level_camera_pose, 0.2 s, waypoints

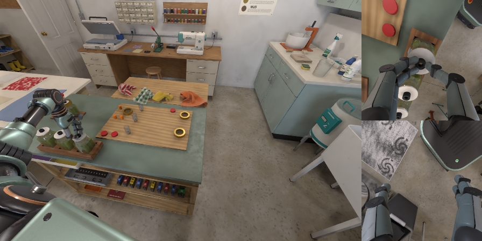R 281 949 -193, -2 98 -18, -50 15 85, 126, tips 0 -75 146, 12 74 147, -12 74 147. L -549 575 494, 0 100 0, 14 0 -99, 12, tips 0 15 145, 12 -15 146, -12 -13 146. Base. Camera 1588, 0 69 72, 100 0 0
R570737202498598482450515585126t500500500i500500500m500500500 L363644373500600500514500401012t500500500i500500500m500500500 B500500500

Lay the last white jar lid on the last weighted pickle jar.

R570737202497598482450514585126 L363644374500600500514500401000t500490496i500509496m500507497
